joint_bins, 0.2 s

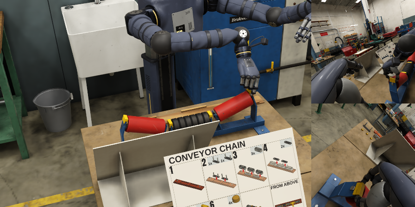R joints 96 19 -95 85 59 -90 85, 629 -79 178, -2 -8 -100, 94 -34 1, 16, tips 14 25 124, 15 67 125, 6 45 63, -10 43 56, -22 42 51. L joints 74 29 -30 55 107 -83 -32, 654 161 336, -9 -62 -78, -50 71 -50, 96, tips 15 12 123, 21 -106 124, 4 -106 125, -13 -107 122, -28 -104 102. Torso joints 710. Camera 1650 -1204 1079, -71 47 -53, 58 81 -7

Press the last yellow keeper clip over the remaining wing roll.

129 129 128 129 128 127 128 2 128 128 128 128 128 128 128 128 128 128 128 128 128 128 128 128 128 128 129 128 128 129 255 128 128 128 128 128 128 128 128 128 128 128 128 128 128 128 128
